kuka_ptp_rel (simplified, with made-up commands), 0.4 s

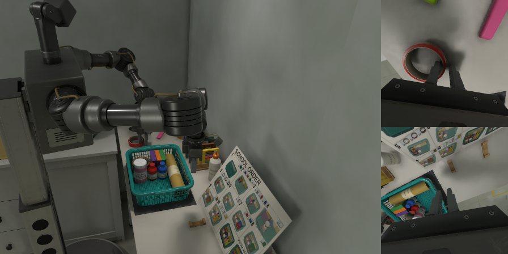R joints 112 49 -118 117 -73 7 -3, 460 -346 1103, 0 0 -100, -36 -93 0, 13. L joints 80 30 -123 103 -55 -17 31, 437 236 868, 0 0 -100, 77 -64 0, 24. Torso joints 879. Base. Camera 37 -1157 1820, 38 77 -51, 91 -42 4

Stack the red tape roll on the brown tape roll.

L: PTP_REL {A1 0.05, A2 0.12, A3 0.02, A4 0.10, A5 -0.04, A6 0.01, A7 -0.03}
L: GRIP(0.1)
